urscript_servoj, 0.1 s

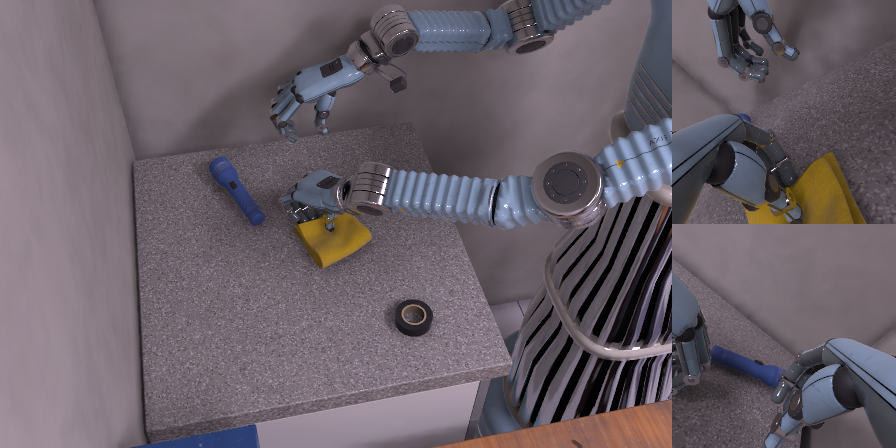R joints 22 32 -8 94 22 -61 18, 604 -265 978, 0 1 -100, 100 0 0, 40, tips 16 61 127, 25 117 128, 7 117 127, -11 118 123, -27 120 107. L joints 60 8 -56 37 83 -37 -41, 607 -114 899, -4 7 -100, -50 87 8, 21, tips 16 -70 128, 25 -108 127, 6 -108 128, -11 -109 122, -27 -111 106. Torso joints 532. Camera 773 812 1935, -13 -65 -75, -98 20 0
servoj([0.3778, 0.5523, -0.1422, 1.6366, 0.3853, -1.0729, 0.3062]) # right
rq_move(161) # right
set_thumb([0.016, 0.061, 0.127]) # right
set_index([0.025, 0.117, 0.128]) # right
set_middle([0.007, 0.117, 0.127]) # right
set_ring([-0.011, 0.118, 0.123]) # right
set_little([-0.027, 0.120, 0.107]) # right
servoj([1.0467, 0.1472, -0.9697, 0.6481, 1.4508, -0.6539, -0.7102]) # left
rq_move(206) # left
set_thumb([0.016, -0.070, 0.128]) # left
set_index([0.025, -0.108, 0.127]) # left
set_middle([0.006, -0.108, 0.128]) # left
set_ring([-0.011, -0.109, 0.122]) # left
set_little([-0.027, -0.111, 0.106]) # left
set_torso([0.532])

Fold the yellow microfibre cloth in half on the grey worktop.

servoj([0.3780, 0.5520, -0.1425, 1.6370, 0.3842, -1.0735, 0.3068]) # right
set_ring([-0.011, 0.117, 0.123]) # right
set_little([-0.027, 0.120, 0.106]) # right
servoj([0.9955, 0.1907, -0.9505, 0.7325, 1.4588, -0.6193, -0.7277]) # left
rq_move(213) # left
set_thumb([0.016, -0.073, 0.128]) # left
set_index([0.025, -0.106, 0.127]) # left
set_middle([0.006, -0.108, 0.127]) # left
set_ring([-0.011, -0.103, 0.122]) # left
set_little([-0.027, -0.105, 0.106]) # left
